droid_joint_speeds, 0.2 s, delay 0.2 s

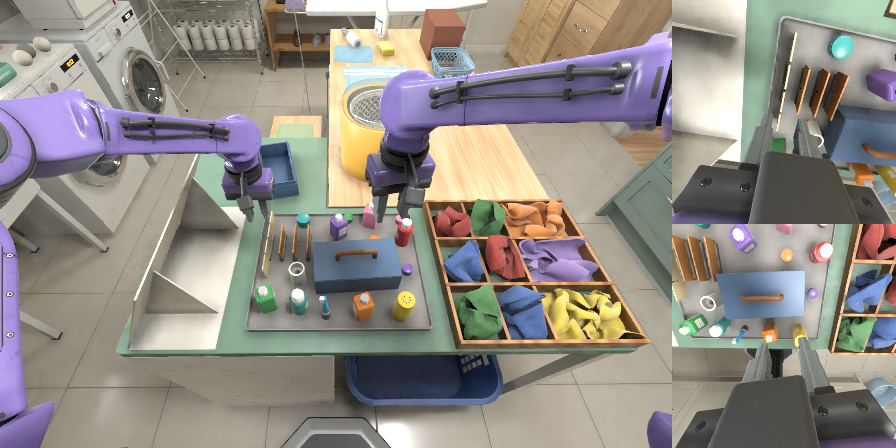R joints 142 17 40 100 -19 -75 57, 485 -99 282, 0 0 -100, 21 -98 0, 35. L joints 123 17 31 82 -25 -66 51, 573 179 166, -1 0 -100, 1 -100 0, 28. Torso joints 794. Base. Head 0 52. Camera 125 0 703, 62 0 -79, 0 -100 0

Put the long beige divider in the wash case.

[0.00, 0.00, 0.00, 0.00, 0.00, 0.00, 0.00, 0.63, -0.19, -0.04, -0.03, -0.13, -0.05, 0.11, -0.07, 0.70, 0.001, 0.000, 0.000, 0.00, 0.00, 0.00]
